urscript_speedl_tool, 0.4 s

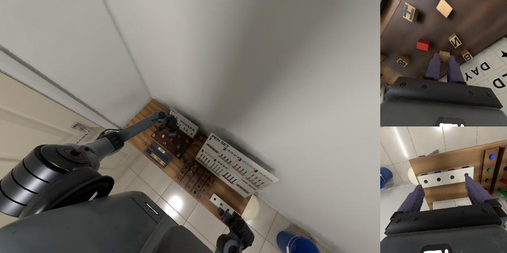R 207 831 -212, 0 100 0, -80 0 60, 94. L -119 924 301, 0 100 0, 1 0 100, 21. Base. Head 37 69. Camera 970, 0 93 36, 100 0 0

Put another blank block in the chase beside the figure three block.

speedl(in_tool([0.000, 0.000, 0.000, 0.00, 0.00, 0.00]), a=5) # right
rq_move(0) # right
speedl(in_tool([0.122, -0.094, -0.072, 0.12, -0.03, -1.60]), a=5) # left
rq_move(223) # left
set_base([0.000, 0.000, 0.000])
set_head([0.00, 0.00])
